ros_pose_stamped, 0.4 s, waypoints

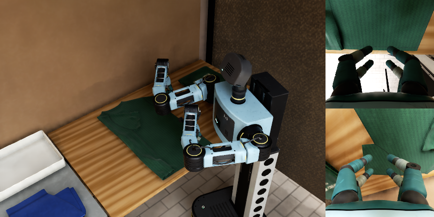R 244 -536 128, -1 -5 -100, 99 -13 0, 29, tips 18 -23 131, 19 23 131, -19 23 131, -19 -23 131. L 239 -102 107, 0 0 -100, -94 -35 0, 30, tips 19 23 131, 19 -23 131, -19 -23 131, -19 23 131. Base. Camera 715 1039 1364, -22 -74 -64, -95 31 -4
right_pose: {position: {x: 0.2437, y: -0.5362, z: 0.1283}, orientation: {x: 0.751, y: 0.660, z: -0.018, w: 0.016}}
right_gripper: {position: 0.0295}
right_thumb: {thumb_x: 0.0183, thumb_y: -0.0229, thumb_z: 0.1309}
right_index: {index_x: 0.0186, index_y: 0.0228, index_z: 0.1312}
right_middle: {middle_x: -0.0186, middle_y: 0.0230, middle_z: 0.1311}
right_ring: {ring_x: -0.0186, ring_y: -0.0229, ring_z: 0.1313}
left_pose: {position: {x: 0.2393, y: -0.1017, z: 0.1065}, orientation: {x: -0.822, y: 0.569, z: 0.003, w: 0.001}}
left_gripper: {position: 0.0299}
left_thumb: {thumb_x: 0.0185, thumb_y: 0.0230, thumb_z: 0.1312}
left_index: {index_x: 0.0186, index_y: -0.0230, index_z: 0.1310}
left_middle: {middle_x: -0.0186, middle_y: -0.0225, middle_z: 0.1311}
left_ring: {ring_x: -0.0186, ring_y: 0.0228, ring_z: 0.1309}
base: {forward: 0.0000, left: 0.0000, turn_left: 0.000}

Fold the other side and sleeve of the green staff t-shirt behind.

right_pose: {position: {x: 0.2442, y: -0.5356, z: 0.1281}, orientation: {x: 0.751, y: 0.660, z: -0.019, w: 0.016}}
right_gripper: {position: 0.0297}
right_thumb: {thumb_x: 0.0183, thumb_y: -0.0231, thumb_z: 0.1309}
right_index: {index_x: 0.0186, index_y: 0.0229, index_z: 0.1313}
right_middle: {middle_x: -0.0186, middle_y: 0.0235, middle_z: 0.1312}
right_ring: {ring_x: -0.0186, ring_y: -0.0233, ring_z: 0.1314}
left_pose: {position: {x: 0.2402, y: -0.1013, z: 0.1058}, orientation: {x: -0.822, y: 0.569, z: 0.003, w: 0.000}}
left_gripper: {position: 0.0298}
left_thumb: {thumb_x: 0.0185, thumb_y: 0.0228, thumb_z: 0.1306}
left_index: {index_x: 0.0186, index_y: -0.0233, index_z: 0.1311}
left_middle: {middle_x: -0.0186, middle_y: -0.0228, middle_z: 0.1311}
left_ring: {ring_x: -0.0186, ring_y: 0.0233, ring_z: 0.1309}
base: {forward: -0.0847, left: -0.0320, turn_left: 0.003}
